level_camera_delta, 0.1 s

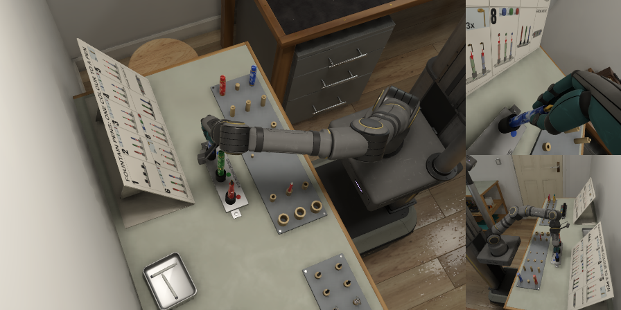R -20 1184 608, 0 100 0, -41 0 91, 4, tips 11 30 104, 17 47 105, 3 46 105. Base. Camera 2148, 3 90 43, 100 -3 0

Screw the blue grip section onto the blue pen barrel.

R500501500500517500496t506511497i499491496m500496498 B500500500
